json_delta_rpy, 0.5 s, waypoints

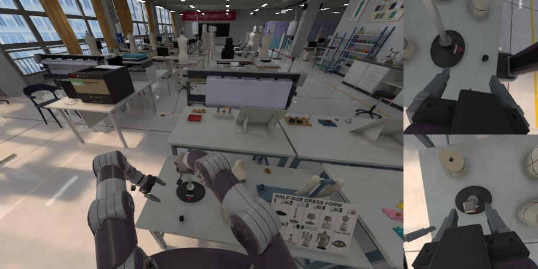R 546 104 263, 38 -3 -92, -6 -100 0, 65. L 455 265 186, -4 -64 -77, -100 7 0, 94. Base. Camera 30 5 968, 79 2 -62, 3 -100 0

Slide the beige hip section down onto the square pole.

{"right": {"position": {"x": -55.2, "y": -15.1, "z": 14.3}, "rotation": {"roll": 0.7, "pitch": 3.0, "yaw": -7.5}, "grip": 0.81}, "left": {"position": {"x": -0.2, "y": 0.0, "z": 0.2}, "rotation": {"roll": 0.1, "pitch": 0.0, "yaw": 0.0}}, "base": {"forward": 0.0, "left": -0.1, "turn_left": 0.0}}
